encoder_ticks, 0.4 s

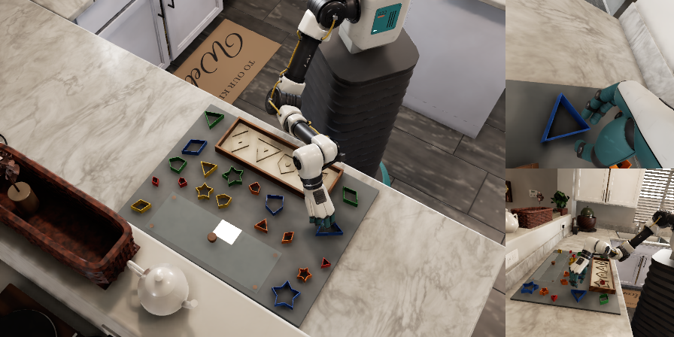R joints 15 31 102 31 -78 3, 508 -374 76, 0 1 -100, 100 6 0, 29, tips 15 25 124, 24 69 125, 6 69 125, -10 41 66, -22 39 59. Torso joints 454. Base. Camera 1186 -851 1642, -50 18 -85, 34 94 1
2218,2396,3210,2404,1158,2082,29,15,25,124,24,69,125,6,69,125,-10,41,66,-22,39,59,454,0,0,2048

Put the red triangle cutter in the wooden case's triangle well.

2365,2237,3015,2047,1145,2332,30,15,24,124,24,69,126,6,68,125,-10,41,66,-22,39,59,454,0,0,2048
